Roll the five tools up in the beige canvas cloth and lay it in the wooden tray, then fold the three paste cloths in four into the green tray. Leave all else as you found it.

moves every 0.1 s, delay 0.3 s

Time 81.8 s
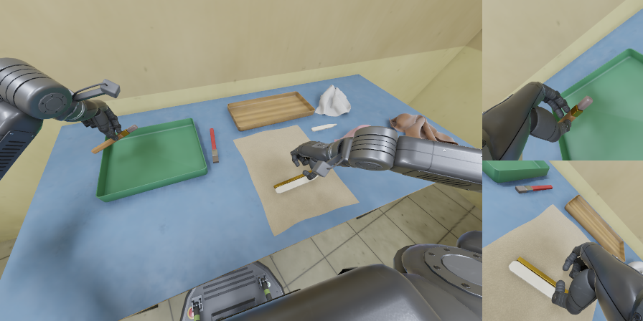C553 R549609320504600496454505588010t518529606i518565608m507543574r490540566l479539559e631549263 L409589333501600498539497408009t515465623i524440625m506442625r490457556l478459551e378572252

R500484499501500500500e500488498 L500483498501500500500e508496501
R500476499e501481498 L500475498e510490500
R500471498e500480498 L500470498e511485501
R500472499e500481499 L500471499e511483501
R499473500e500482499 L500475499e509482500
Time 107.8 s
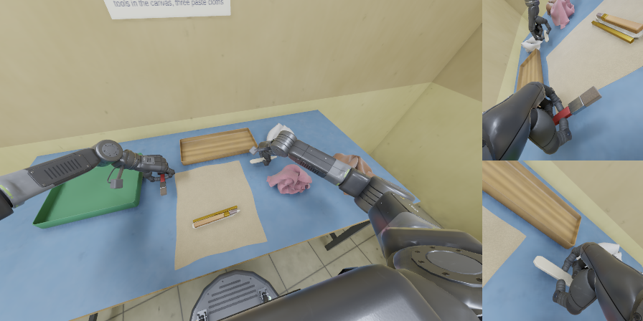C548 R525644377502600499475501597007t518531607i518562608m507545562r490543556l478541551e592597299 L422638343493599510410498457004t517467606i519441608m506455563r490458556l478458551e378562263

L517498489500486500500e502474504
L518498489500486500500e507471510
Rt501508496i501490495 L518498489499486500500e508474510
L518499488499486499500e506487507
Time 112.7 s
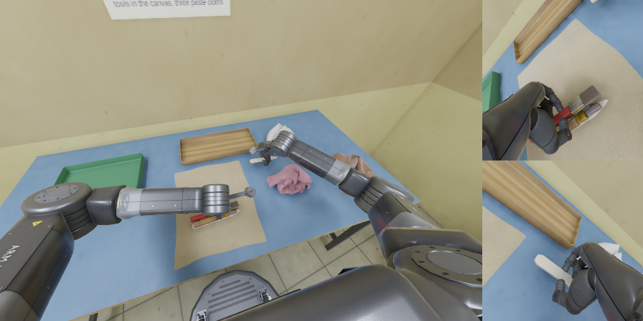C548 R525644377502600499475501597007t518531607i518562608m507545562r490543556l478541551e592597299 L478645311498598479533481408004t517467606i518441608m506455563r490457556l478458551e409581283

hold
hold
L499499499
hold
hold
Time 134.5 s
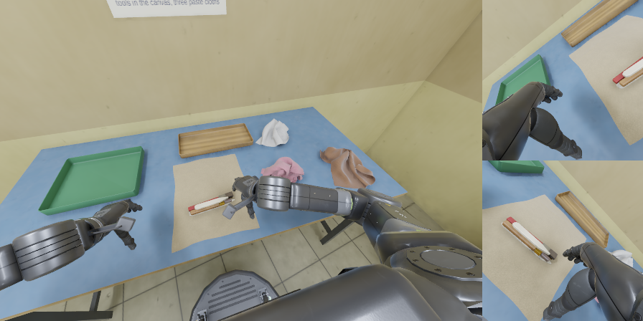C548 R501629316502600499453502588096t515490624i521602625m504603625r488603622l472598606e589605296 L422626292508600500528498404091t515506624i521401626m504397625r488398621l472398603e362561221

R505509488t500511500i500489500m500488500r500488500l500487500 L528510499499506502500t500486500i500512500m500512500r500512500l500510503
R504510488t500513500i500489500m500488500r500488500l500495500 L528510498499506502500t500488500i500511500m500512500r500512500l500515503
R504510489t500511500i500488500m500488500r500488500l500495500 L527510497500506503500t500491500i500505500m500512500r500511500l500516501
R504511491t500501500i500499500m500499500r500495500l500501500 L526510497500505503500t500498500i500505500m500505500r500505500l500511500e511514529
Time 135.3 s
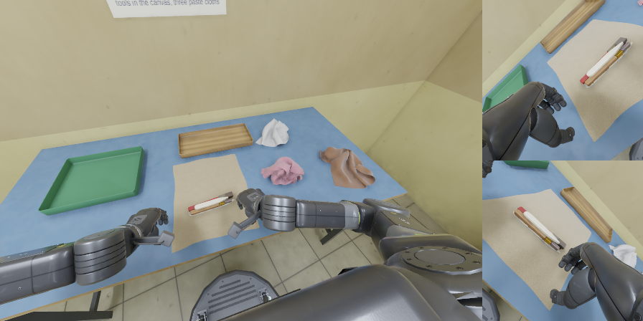C548 R504636308502600499453502588044t515517625i521575626m504576625r488575622l472577609e593607290 L440633290503600499515498401040t515480624i521424626m504425625r488425621l473423609e368571240

R501515499t501518497i500492498m500497499 L510520500i500499500
R500513499t500501500i500499500m500499500 L506521499500501500500
R500511499t500505500i500496500m500497500 L504518499i500498500
R499508499t499492502i500504501m500500501 L502514499
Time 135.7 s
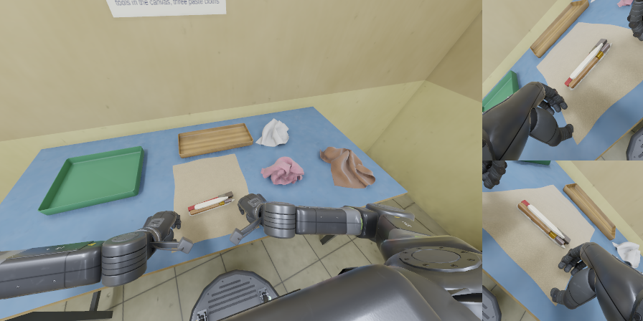C548 R505642307502600499453502588037t515521624i521573625m504574625r488573622l472575609e595608286 L448639289500600498508498400031t515475624i521430625m504428625r488427621l472425609e373578249

R500505500 L501510500
R500502500m500501500 L501505500e502501502
Rt500498500 Le501499502
hold
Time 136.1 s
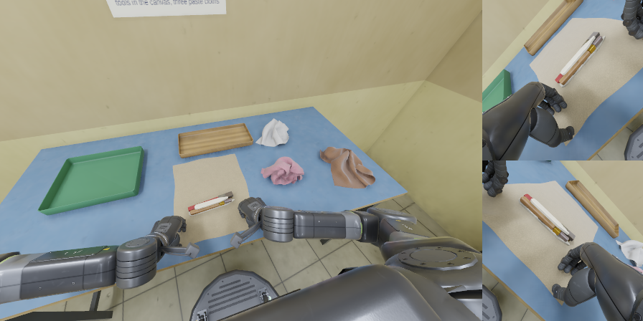C548 R505646307502600499453502588031t515525624i521570625m504572625r488573622l472575609e596609284 L450646289500600498507498400036t515479624i521428625m504427625r488427621l472425609e375582249

L500500500
hold
hold
hold
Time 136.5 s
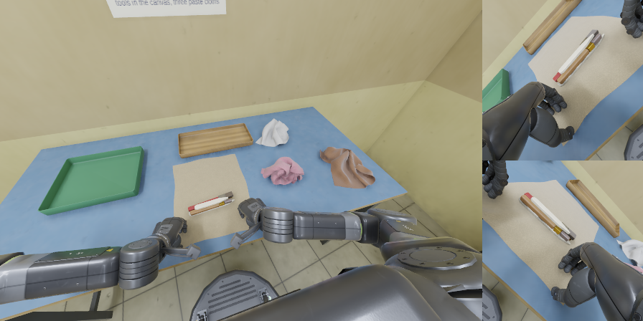C548 R505647307502600499453502588036t515522625i521572625m504573625r488573622l472575609e596609284 L450647289500600498507498400036t515479624i521428625m504427625r488427621l472425609e375582249

hold
Lm499501500
hold
R500499500
hold
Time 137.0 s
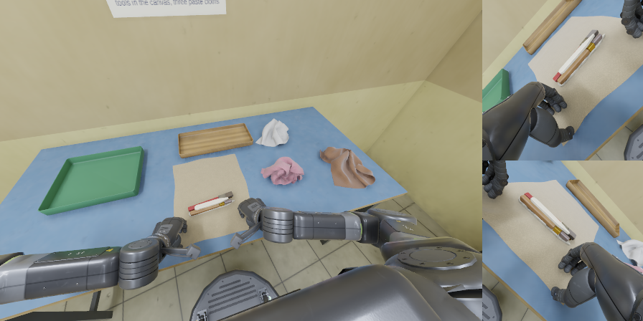C548 R505647307502600499453502588036t515522625i521572625m504573625r488573622l472575609e596609284 L450647289500600498507498400036t515479624i521428625m504427625r488427621l472425609e375582249

hold
hold
R499500501t500506500i500495500m500495500r500495500l500495500 L500500501t500495500i500505500m500505500r500505500l500505500
R499500502 L500500502
R499500502i500495500m500495500r500495500l500495500 L500500503t500495500i500505500m500505500r500505500l500505500
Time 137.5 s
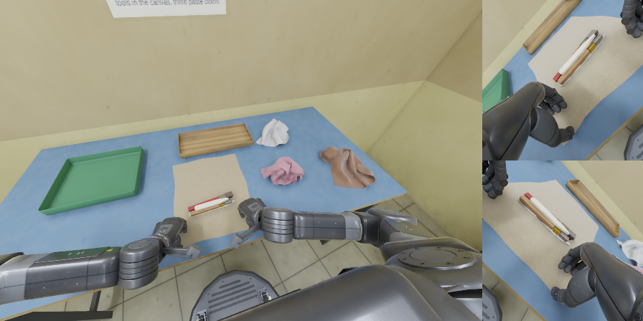C548 R505646307502600499453502588036t515522625i521572625m504573625r488573622l472575609e596609284 L450647289500600498507498400036t515479624i521428625m504428625r488427621l472425609e375582249

R499500502t500505500i500495500m500495500r500495500l500495500 L500500503t500495500i500505500m500505500r500505500l500505500
R498500502t500505500i500495500m500495500r500495500l500495500 L500501503t500496500i500505500m500505500r500505500l500505500
R498500502i500495500m500495500r500495500l500495500 Lt500495500i500505500m500505500r500505500l500505500
R499500502t500505500i500495500m500495500r500495500l501495500 L499501502t500495500i500506500m500505500r500505500l500505500
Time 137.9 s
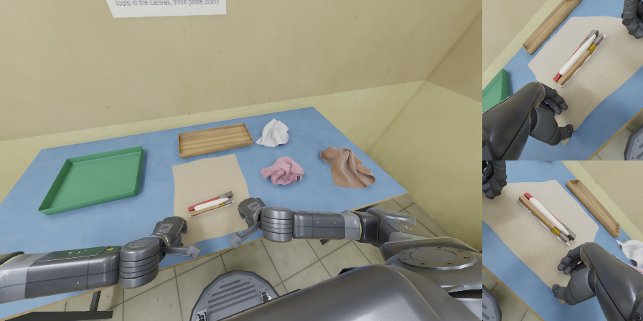C548 R504647307502600499453502588025t515527625i521567625m504567625r488568622l472570609e595609285 L450647290500600498507498400026t515474624i521432625m504433625r488432621l472430609e375581250

R499500502t500505500i500495500m500495500r500495500l501495500 L499501502t500495500i500506500m500505500r500505500l500505500
R499501502t500505500i500495500m500495500r500495500l500495500 L499501503t500495500i500506500m500505500r500505500l500505500
R499501502t500505500i500495500m500495500r500495500l500495500 L499501502t500495500i500507500m500505500r500505500l500505500
R499501502t500505500i500495500m500495500r500495500l500495500 L499501502t500495500i500507500m500505500r500505500l500505500
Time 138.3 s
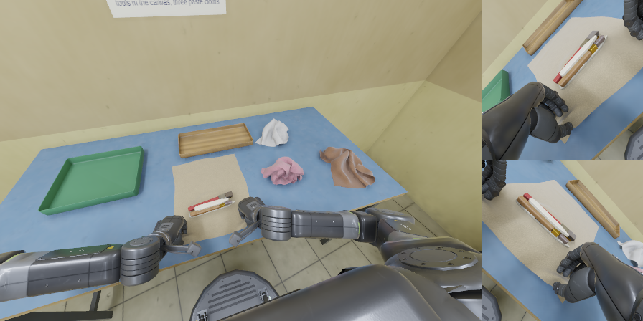C548 R504647308502600499453502588014t515532625i521561625m504561625r488561622l472563609e595609285 L450647291500600498507498400015t515469625i521438626m504439625r488439622l472437609e375581250

R499501502t500506500i500494500m500495500r500495500l500495500 Lt500495500i500507500m500506500r500505500l501505500
Rt500506500i500494500m500495500r500495500l500495500 L500502501t500494500i500508499m500506500r500505500l501505500
Rt500507499i500494499m500494499r500495500l500495500 Lt500494500i500508498m500506500r500505500l500505500
Rt500508499i500493498m500494499r500495500l500495500 Lt500493500i500507498m501505500r500505500l500505500
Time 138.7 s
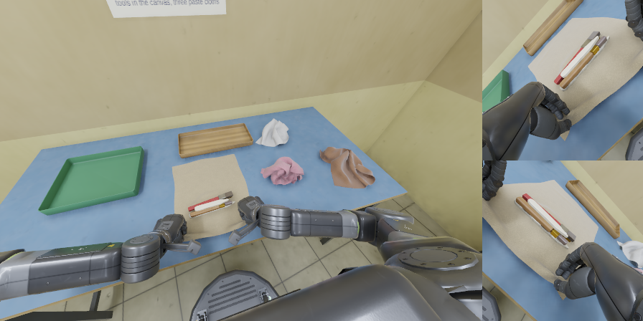C548 R503647309502600499453502588003t515537625i521555626m504555626r488555622l472557609e594609285 L450647292500600498507498400004t515464625i521444626m504445626r488445622l472443609e375581250

Rt500506499i500496499m500498499r500495500l500495500 Lt501494498m501502499r500505500l500505500
R500501500499501499500t501509497i500494498m500498499 Lt501488496i499508497m501504498
Rt501514495i499491497m500496498 Lt501485494i499510496m500505497
Rt501515495i499490497
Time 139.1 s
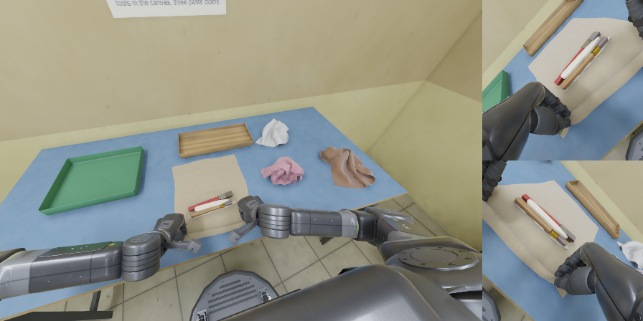C548 R503647309502600499453501588000t515539626i521552626m504552626r488549622l472551609e594609286 L450647292500600498507498400000t515462626i522449626m504450627r488451622l472449609e375581251

R500501500500500500500
Rt502515495
hold
R501501500
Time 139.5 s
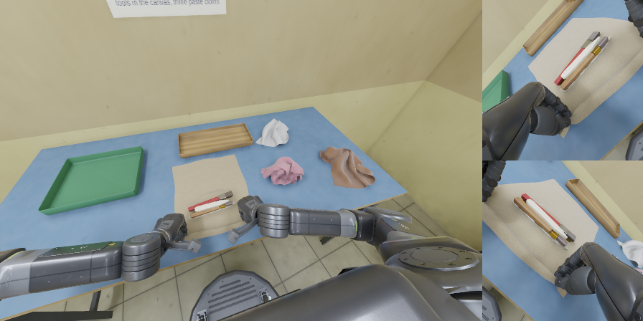C548 R503647309502600499453502588000t514540625i522552626m503552626r488547622l472548609e594609286 L450647292500600498507498400000t515461625i523449626m503450626r488453622l472451609e375581251

hold
hold
hold
Rm501496498
hold
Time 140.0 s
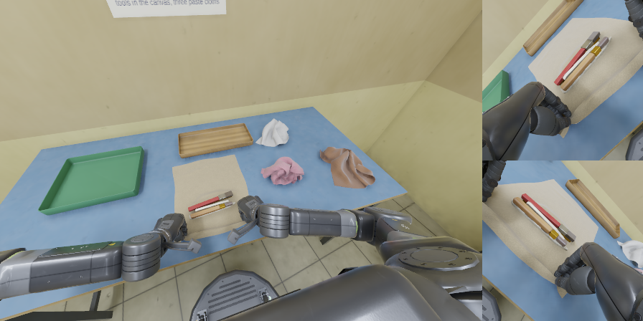C548 R503647309502600499453502588000t514540625i522552626m503552626r488547622l472548609e594609286 L450647292500600498507498400000t515461625i523449626m503450626r488453622l472451609e375581251

hold
R500501500
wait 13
R500500500 L499501499
R500497501499500500500t503520492i498487495m500494497 L499498500499500500500t502479492i497512495m501506497
R499493503498500499500t504528488i497483493m500492496e498495508 L498494502498500500500t503471488i497517493m501509496
R499488506497500498500t504528487 L498489505496500500500t503470487
R498485508496500498500t504528488m501491496 L499486506495500500500
R499485507496500498500i493488494 L499486507496500500500i500518492
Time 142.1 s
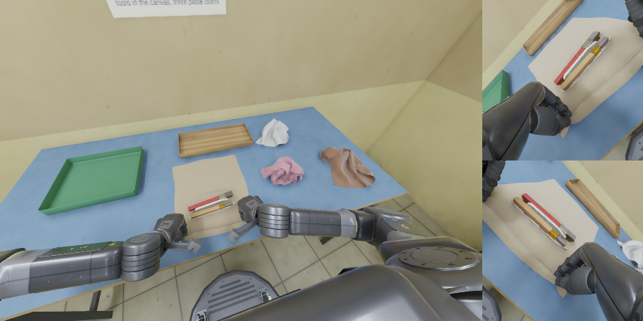C548 R503646309502600498453503588000t514541625i522552626m504552626r488547622l472548609e593609287 L450647292500600498507498400000t515461625i521449626m503450626r488453622l472451609e375580251

R499486505497500498500t503521490 L499487505496500500500
R499489503m502490495 L499489504
R499492502498500499500i496488495 L499492502498500500500
R500495501t504521490
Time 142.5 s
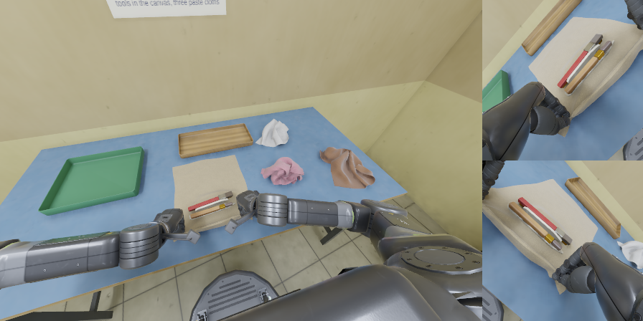C548 R503642311505600493454508588000t515549623i525545624m503553627r488547622l472548609e591607290 L450643294500600492507492401000t513460625i519449626m502451626r488453622l472451609e375578252

hold
R500499500
Ri495490495
hold
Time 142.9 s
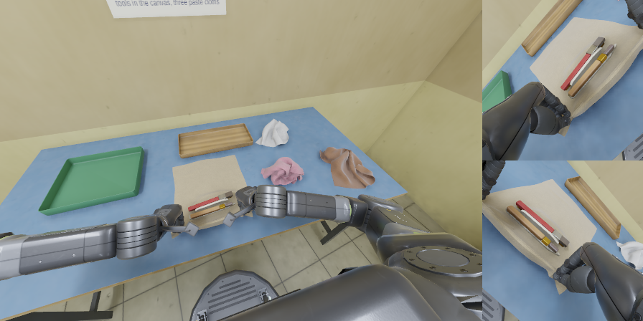C548 R503639312506599491454511588000t515549623i524546624m504553627r488547622l472548609e590607293 L449639295500599490507490401000t514460625i521449626m502451626r488453622l472451609e375575253

hold
hold
L499500499
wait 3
R499497503498500500500 L499496502498500499500
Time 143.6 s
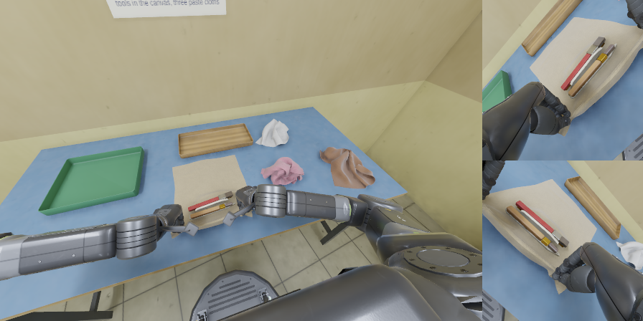C548 R502639312506599491454511588000t515550623i525545624m504554627r488547622l472548609e589607293 L449640295500599490507490401000t514460625i521449626m502451626r488453622l472451609e375575253

R499494507496500499500 L498493505495500498500
R498491511493500499500 L496490509493500497500e499484505
R497490512491500498500 L495489512491500497500e498483505
R497489514489500498500 L495489512490500497500e499485505
R497489514489500498500 L495489512490500496500
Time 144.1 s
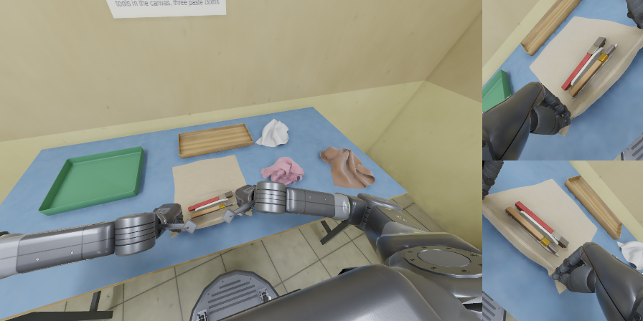C548 R502637314507599487454515587000t515550623i525545624m504554627r488547622l472548609e588606295 L448638296502599485507485401000t514460625i521448626m502451626r488453622l472451609e374572254

R497492514489500498500 L496493512490500496500
R497495513490500498500 L495494513490500497500
R497497513490500497500 L496497513490500497500
R497498513490500497500 L496497513490500497500
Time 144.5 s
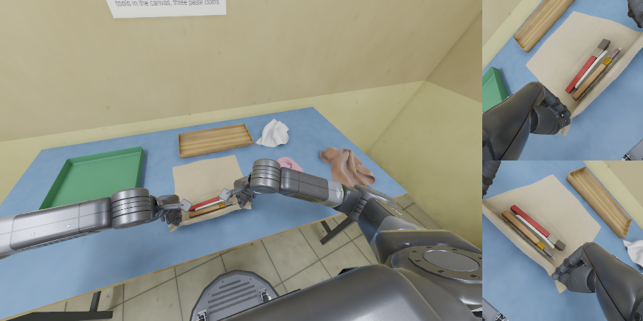C548 R501634318509596473454528584000t515550623i525545624m504554627r488547622l472548609e584603300 L447634300507596473506472404000t515459625i521448626m502452626r488453622l472451609e374567255

R496497513490500497500 L496497513490500497500
R497498513490500497500 L496497512490500497500
R497499513490500497500 L496499512490500497500
R497502511490500497500 L497501511490500497500
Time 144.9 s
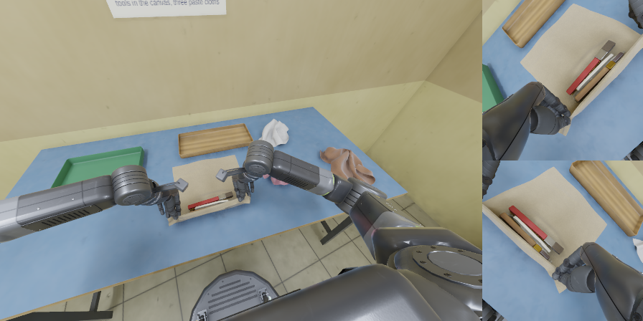C548 R500633323513591460455542579000t515550623i525545624m504554627r488547622l472548609e579602304 L445633305511591459505459409000t515459625i521448626m502452626r488453622l472451609e376566259

R497503511491500497500 L496503511490500497500
R498504511491500497500 L496504510490500498500
R498505511490500497500 L496505510490500498500
R497506510490500497500e488492510 L497506511490500497500
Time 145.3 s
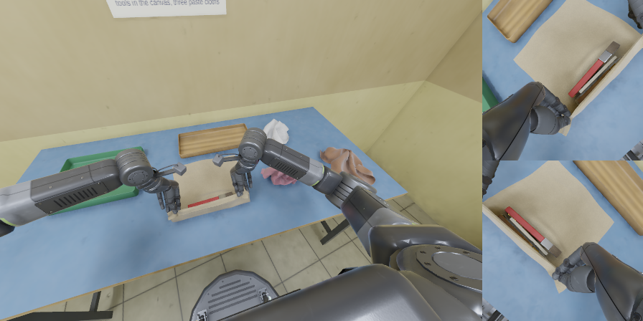C548 R499633327517583447457554572000t516550623i525545624m504554627r488547622l472548609e573600307 L444632309515583447503446416000t515459625i521448626m502452626r488453622l472451609e379566263

R497505509491500497500e490489511 L497506510491500497500
R499504509493500498500e492489509 L497505508493500498500
R500502506495500499500e494494505 L497502505495500499500
R500501503497500499500 L498501503496500499500
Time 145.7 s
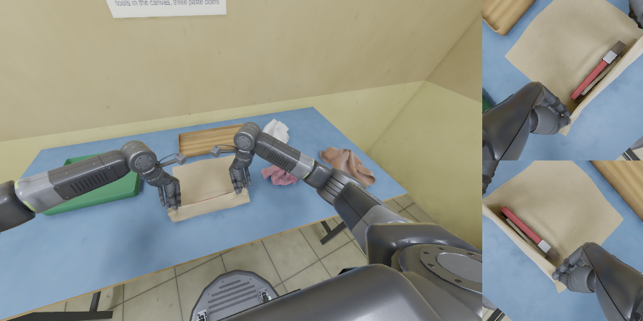C548 R498635330520575437459564565000t516550623i525545624m504554627r488547622l472548609e569599310 L443634313517576437501436423000t515459625i521448626m502452626r488453622l472451609e382567266

R500500501
hold
R501499500
hold
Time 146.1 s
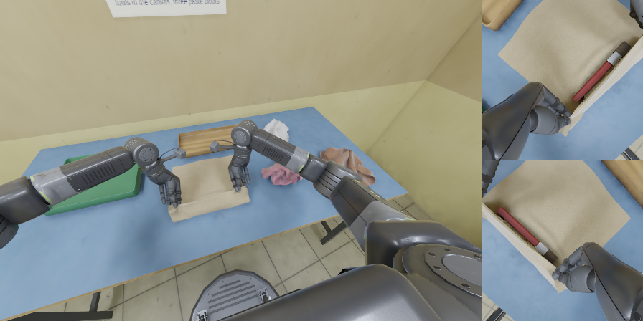C548 R497636333521570431461570559000t516551622i525545624m504554627r488547622l472548609e566596312 L442635315519570431499430429000t515459625i521448626m502452626r488453622l472451609e385569269

hold
hold
hold
hold
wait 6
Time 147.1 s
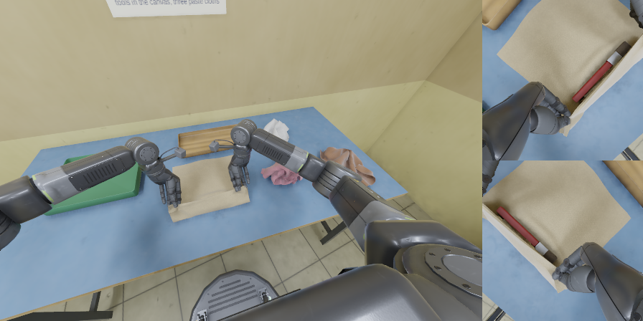C548 R497636333521569431461571559000t516551622i525545624m504554628r488547622l472548609e566596312 L442635315519569430499429429000t515459625i521448626m502452626r488453622l472451609e385569270

hold
hold
hold
hold
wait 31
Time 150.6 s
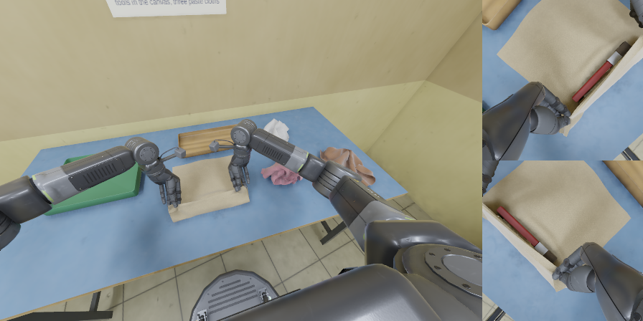C548 R497636333521569431461571559000t516553622i525545624m504555628r488547622l472548609e566596312 L442635315519569430499429429000t515459625i521448626m502452626r488453622l472451609e385569270

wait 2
L500499500
R500500502499500500500 L499500502
R499501504 L499501504499500500500
R498503507498501499500 L498503506498500500500
R498504508498501499500 L498503507497500499500
R498504509498500499500 L498504509
R498504509498500499500 L497504509498500499500
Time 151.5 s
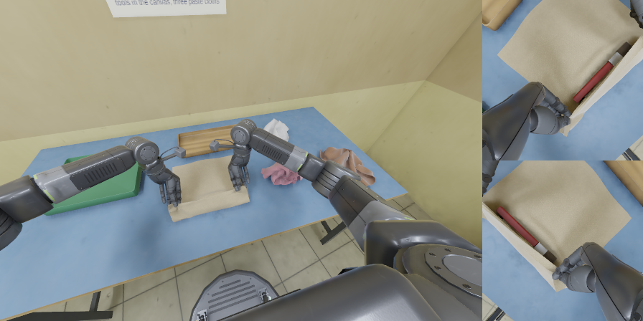C548 R497637334521569431461571558000t516553622i525545624m504555628r488547622l472548609e565596313 L442635316519569430499429430000t515459625i521448626m502452626r488453622l472451609e386569270

R498505509498500499500 L497505509498500500500
R498506508498500499500 L497506508498500500500
R498507508 L498507507498500500500
R498507507499500500500 L498507506e509501508
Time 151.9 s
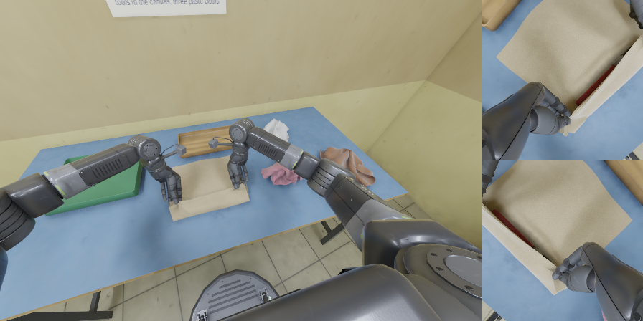C548 R496639338522566428463574556000t516553622i525545624m504555628r488547622l472548609e560595314 L441637320520566428498426432000t515459625i521448626m502452626r488453622l472451609e390571273

R498507506499500500500 L498506506499500500500
R499506505499500500500 L499505506499500500500
R500504504499500500500 L499504504
R500502502 L500503503
